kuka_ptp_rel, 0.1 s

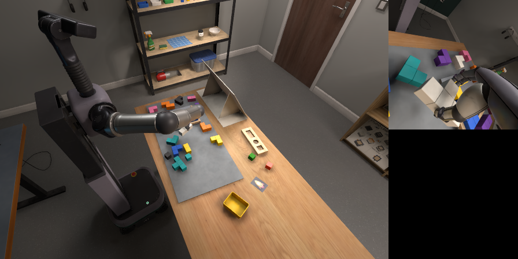R joints 117 47 37 95 -28 -54 -98, 442 -147 927, -1 -1 -100, -29 96 -1, 54, tips 13 7 105, 20 74 105, 6 74 105, -9 36 47. Torso joints 812. Base. Camera 84 -854 1820, 34 56 -76, 85 -53 -1

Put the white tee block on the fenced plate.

PTP_REL {A1 -0.93, A2 -3.64, A3 0.63, A4 -1.21, A5 1.60, A6 4.15, A7 4.35}
GRIP(38.8)
